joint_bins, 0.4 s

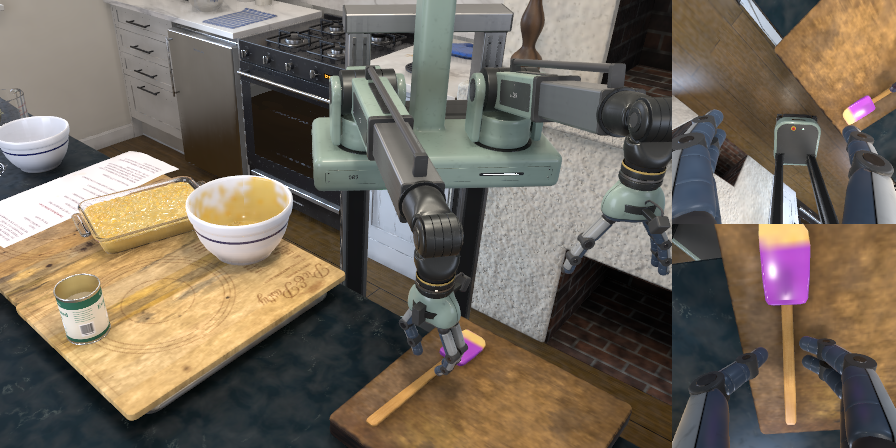R joints -4 92 247 2 -94 -38, 707 -118 70, -4 4 -100, 75 67 0, 35, tips 0 -26 146, 12 25 147, -12 28 146. L joints 0 106 238 0 -106 90, 683 170 230, 0 0 -100, 0 -100 0, 126, tips 0 75 145, 12 -74 147, -12 -74 147. Torso joints 714. Camera 1475 -315 805, -85 4 -52, 5 100 0

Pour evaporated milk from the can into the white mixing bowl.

151 147 100 143 115 137 77 128 126 128 128 130 128 128 129 128 128 128 128 128 128 128 255 128 128 128 128 128 128 128 128 128 128
